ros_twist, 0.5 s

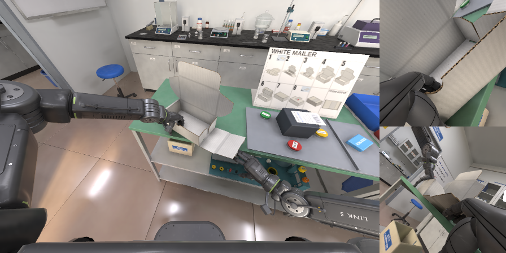R 359 -193 778, 55 43 -72, 57 44 69, 81, tips 13 -10 103, 18 88 105, 3 89 106, -11 90 102, -23 85 87. L 531 63 813, 3 -2 -100, -77 64 -3, 65, tips 12 0 105, 18 -78 105, 3 -78 104, -10 -79 102, -23 -79 90. Base. Head 0 48. Camera 127 -1 1276, 67 0 -74, 0 -100 0

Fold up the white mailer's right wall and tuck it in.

right_twist: {linear: {x: 0.018, y: 0.007, z: 0.093}, angular: {x: -0.14, y: 0.17, z: 0.10}}
right_gripper: {position: 0.080}
right_thumb: {thumb_x: 0.000, thumb_y: 0.000, thumb_z: 0.000}
right_index: {index_x: 0.000, index_y: 0.000, index_z: 0.000}
right_middle: {middle_x: 0.002, middle_y: 0.001, middle_z: -0.002}
right_ring: {ring_x: 0.000, ring_y: 0.000, ring_z: 0.000}
right_little: {little_x: 0.000, little_y: 0.000, little_z: 0.000}
left_twist: {linear: {x: 0.000, y: 0.000, z: 0.000}, angular: {x: 0.00, y: 0.00, z: 0.00}}
left_gripper: {position: 0.067}
left_thumb: {thumb_x: 0.000, thumb_y: 0.000, thumb_z: 0.000}
left_index: {index_x: 0.000, index_y: 0.000, index_z: 0.000}
left_middle: {middle_x: -0.001, middle_y: -0.004, middle_z: 0.002}
left_ring: {ring_x: 0.000, ring_y: 0.000, ring_z: 0.000}
left_little: {little_x: 0.000, little_y: 0.000, little_z: 0.000}
cmd_vel: {linear: {x: 0.000, y: 0.000}, angular: {z: 0.000}}
head: {pan: 0.00, tilt: 0.00}
